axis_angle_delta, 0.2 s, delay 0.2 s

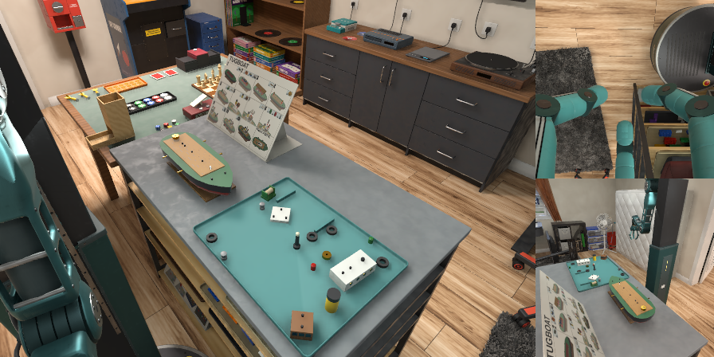R 446 -144 951, 0 0 -100, -82 57 0, 40, tips 0 -29 152, 24 14 152, -24 14 153. Base. Camera 528 6 1586, -55 56 -63, 71 70 0

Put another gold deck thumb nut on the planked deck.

position: 0.0 0.1 0.0; gripper: 4.0; thumb: 0.0 -0.1 -0.1; index: 0.0 0.0 0.0; middle: 0.0 0.0 0.0
base: 0.0 0.0 8.4
